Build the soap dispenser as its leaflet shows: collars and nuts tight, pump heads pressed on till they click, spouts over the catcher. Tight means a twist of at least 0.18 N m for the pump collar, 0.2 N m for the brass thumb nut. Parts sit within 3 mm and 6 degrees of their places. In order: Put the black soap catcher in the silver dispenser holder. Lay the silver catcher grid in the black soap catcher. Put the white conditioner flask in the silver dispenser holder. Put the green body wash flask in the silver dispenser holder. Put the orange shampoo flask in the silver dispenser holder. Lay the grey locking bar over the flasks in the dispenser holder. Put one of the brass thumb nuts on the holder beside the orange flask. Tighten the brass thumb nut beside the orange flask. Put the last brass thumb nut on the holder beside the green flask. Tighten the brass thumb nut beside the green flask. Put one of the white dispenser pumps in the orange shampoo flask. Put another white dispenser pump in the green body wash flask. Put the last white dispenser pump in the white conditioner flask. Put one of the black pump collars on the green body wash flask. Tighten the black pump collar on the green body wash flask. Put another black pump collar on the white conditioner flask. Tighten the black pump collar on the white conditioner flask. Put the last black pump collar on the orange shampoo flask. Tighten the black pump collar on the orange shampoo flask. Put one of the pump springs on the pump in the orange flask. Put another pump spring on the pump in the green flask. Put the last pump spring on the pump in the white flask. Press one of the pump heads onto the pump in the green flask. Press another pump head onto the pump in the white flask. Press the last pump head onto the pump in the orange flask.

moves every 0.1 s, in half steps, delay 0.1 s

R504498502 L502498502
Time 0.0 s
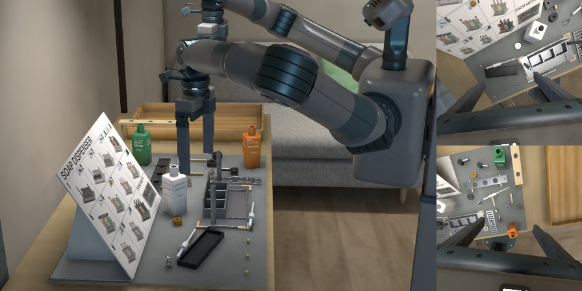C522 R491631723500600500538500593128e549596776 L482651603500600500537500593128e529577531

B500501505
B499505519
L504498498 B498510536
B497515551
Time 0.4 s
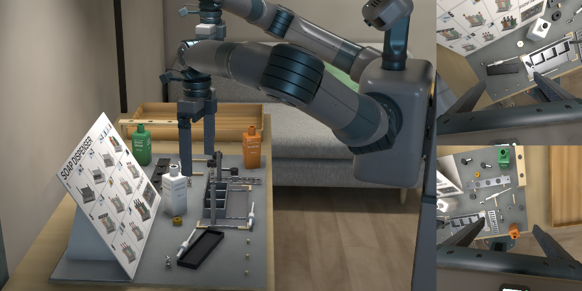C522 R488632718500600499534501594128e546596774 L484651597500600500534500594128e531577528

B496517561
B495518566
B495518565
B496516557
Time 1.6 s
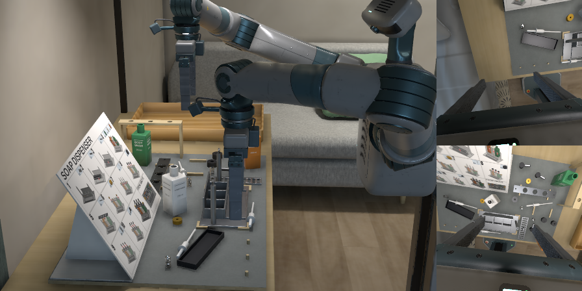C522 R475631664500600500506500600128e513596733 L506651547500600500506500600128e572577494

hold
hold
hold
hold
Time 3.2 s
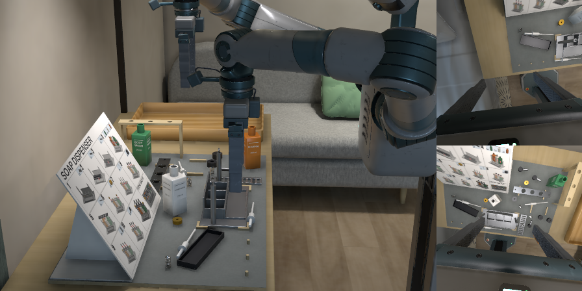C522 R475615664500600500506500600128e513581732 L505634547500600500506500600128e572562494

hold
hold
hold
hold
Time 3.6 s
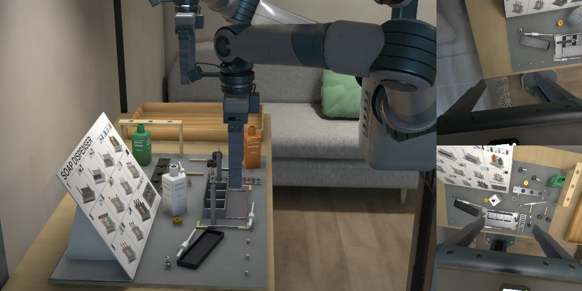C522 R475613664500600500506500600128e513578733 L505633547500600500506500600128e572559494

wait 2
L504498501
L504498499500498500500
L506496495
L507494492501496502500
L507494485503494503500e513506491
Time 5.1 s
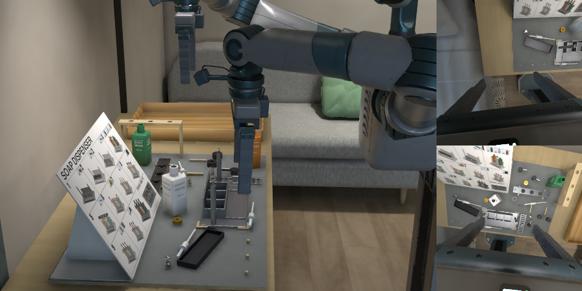C522 R475613664500600500506500600128e513578733 L508632539497600506494494600128e583565487

L517500472510486503500e532534478
L516502474510486503500e532538476
L518506476511486503500e532544476
L515510477512488502500e530546478
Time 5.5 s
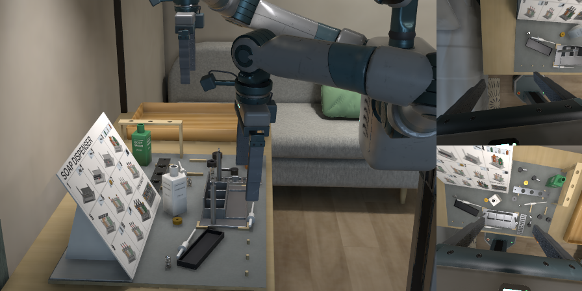C522 R475613664500600500506500600128e513578733 L510632534495599511488489599128e588570484

L514512481514488502500e527550479
L513514485514488502500e523554480
R501498502 L511516491516488503500e521560479
L510518495516490501500e514562481
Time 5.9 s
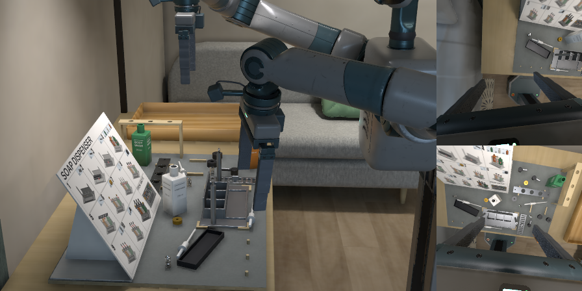C522 R475613664500600500506500600128e513578733 L512634531492598518481481596128e593579480

L508520500516492501500
L505520506516494501500
L502522513516496501500e498568487
L498522520517498499500e486568490
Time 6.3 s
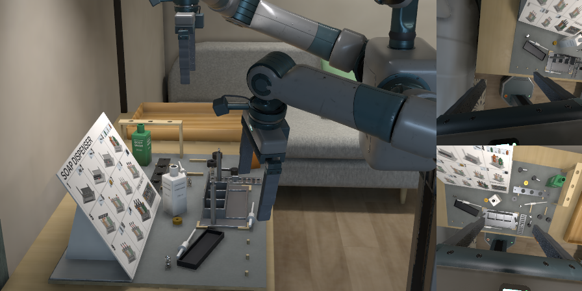C522 R475613664500600500506500600128e513578733 L513638530490596527476471593128e596591477

L496522528517500499500e480570492
L492520533517502499500e468574495
L488518540516504501500e461576497
L484514545515506500500e456580501
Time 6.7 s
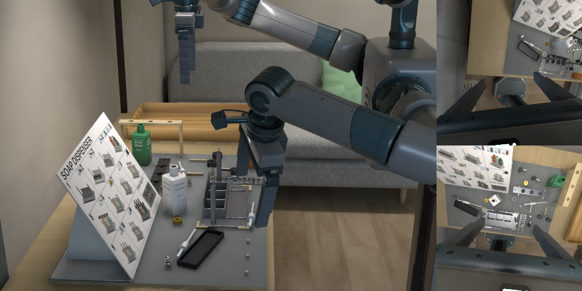C522 R475613664500600500506500600128e513578733 L512641534490592537475462589128e594601475

Re497500495 L482512551515508500500e446574505
Re497502495 L481508557513510500500e439566509
L479504563510512501500e434558511
L476498566508512500500e424550517
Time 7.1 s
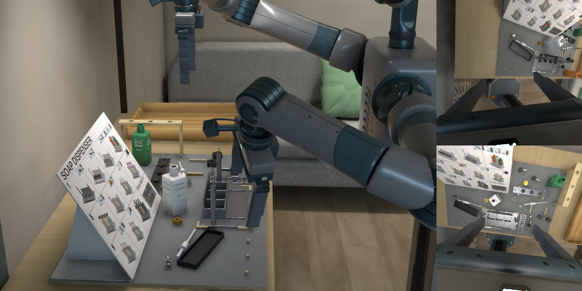C522 R475613664500600500506500600128e513578733 L509644541492589545479454586128e587612476

L477496568506514500500e421540520
L477492568506514502500e422530522
L480490567502516501500e424520523
L480488565500514500500e418512529
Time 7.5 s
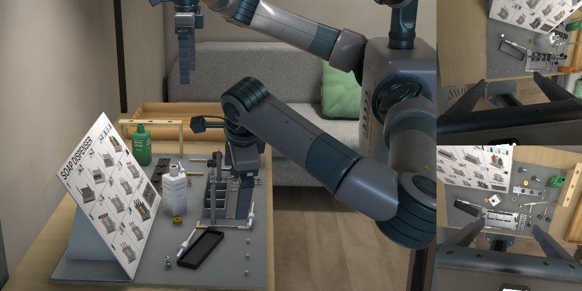C522 R475613664500600500506500600128e513578733 L504644552495587549485451586128e575619478

L483486562496514499500e420504530
L485486556492514498500e422496531
L487486550489514497500e418486536
L488484547486512498500e422478537
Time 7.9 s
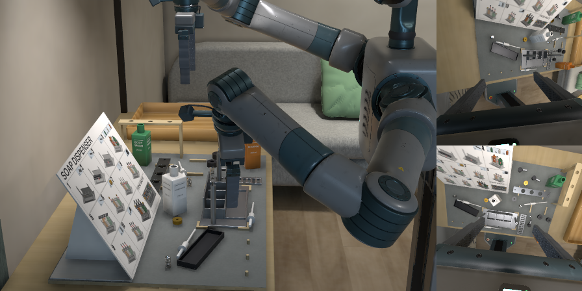C522 R475613664500600500506500600128e513578733 L501642562500588547493453588128e559619484

L489482543484512499500e429474535
L490478541484510499500e430468537
L491478537481510500500e435464537
Re499502498 L492476533481508500500e438458538
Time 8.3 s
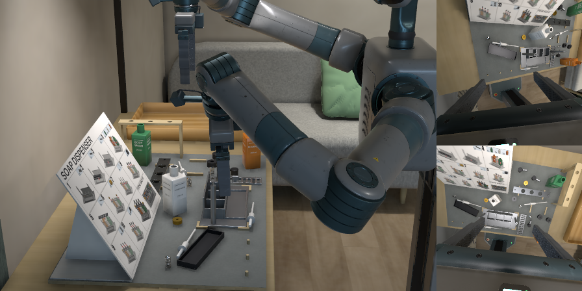C522 R475613664500600500506500600128e513578733 L498640569505592539498461592128e548614490

L493474529479508502500e445452538
L494474525480506502500e449454539
L493472523480506502500e453450538
L494472521480506502500e457450537
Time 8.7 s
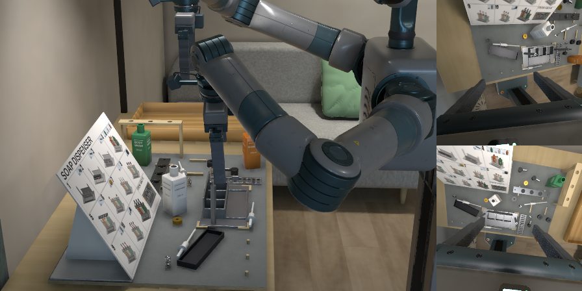C522 R475613664500600500506500600128e513578733 L497636573506595529502471596128e541608494

L495472517480504504500e462450536
L496474513480504504500e470452531
L497474511482502505500e474452530
L497474510482502505500e477454528
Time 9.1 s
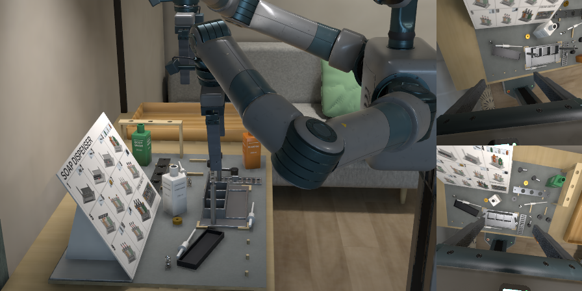C522 R475613664500600500506500600128e513578733 L495632576505598517505483598128e534598500

L498476508484500505500e479458529
L498478508484500504500e482462526
L498480506486500504500e485466523
L498480506489500503500e488470519
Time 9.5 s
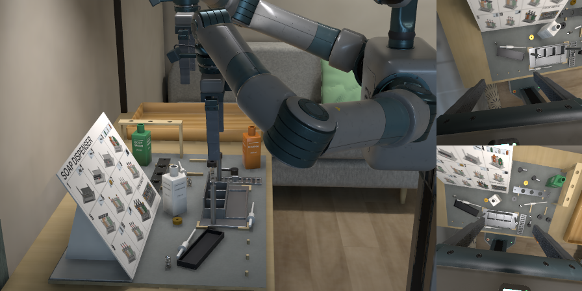C522 R475613664500600500506500600128e513578733 L494628577502600507506492600128e532591504

L499482504491500503500e488478517
L499486502491500501500e492480514
L501488502493500502500
L501490502
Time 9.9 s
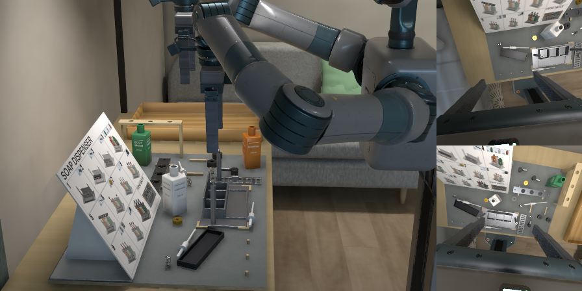C522 R475613664500600500506500600128e513578733 L494626577501600502506498600128e531588506

L503494503498500501500
hold
hold
hold
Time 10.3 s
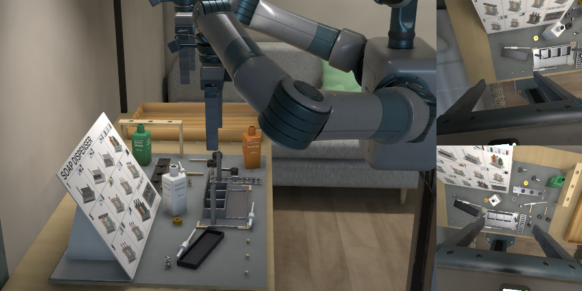C522 R475613664500600500506500600128e513578733 L494625577500600500506500600128e530587507

hold
L503496503
L505494504
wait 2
L503498503
hold
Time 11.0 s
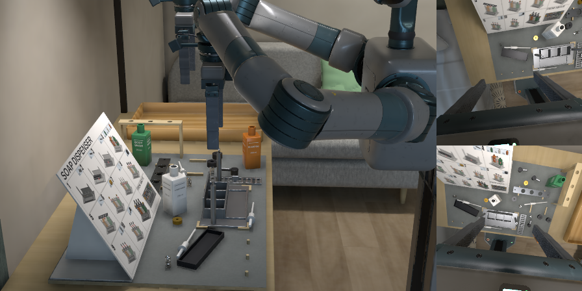C522 R475613664500600500506500600128e513578733 L494625578500600500506500600128e530587507

hold
L500518508500488500483e499496502
L498540514500474500460e501492502
L496574522500454500466e494506505
L494600527500438500460e488522505
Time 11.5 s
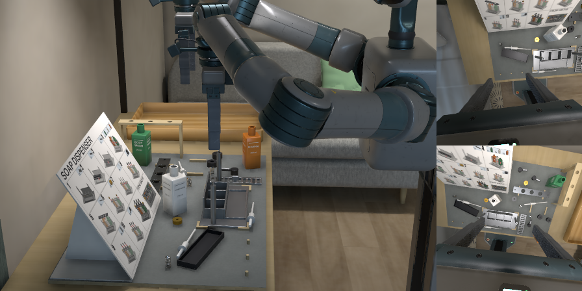C522 R475613664500600500506500600128e513578733 L494629579500600500498500600078e531586507

L493618531500428500500
L491628531500422500479
L491630529499420502500
L492634525499420502494
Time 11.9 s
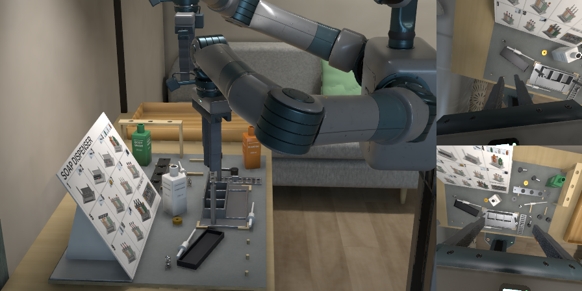C522 R475613664500600500506500600128e513578733 L492648583501600500459500591027e528590508

L496634520499420502500e481554507
L498634514502420501500
L500632508502422501500
L503626505502428501500
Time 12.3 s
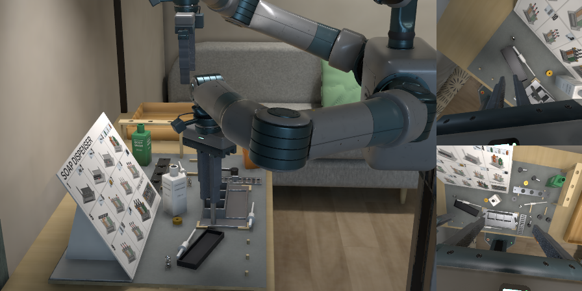C522 R475613664500600500506500600128e513578733 L491670586501600500423501564021e525599509

L503604503499446502500
L503578503499468502500
L503544503
L503520503
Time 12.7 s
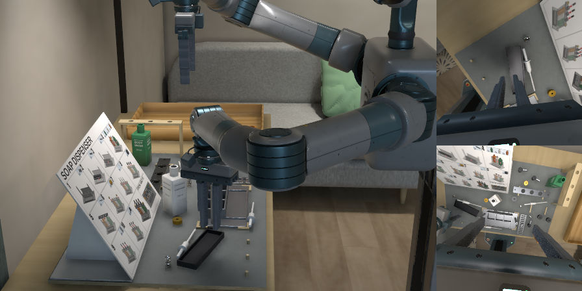C522 R475613664500600500506500600128e513578733 L491687586501600500408501539021e524609509

hold
hold
L502498501500500500500
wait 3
L500498500
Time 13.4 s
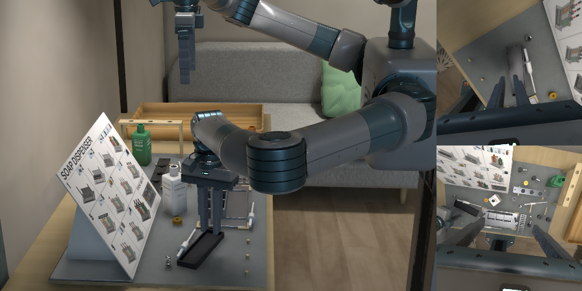C522 R475613664500600500506500600128e513578733 L491689586500600500407500538021e524610509

hold
hold
hold
L503516503500502500500
L504534501500504500500e497514503
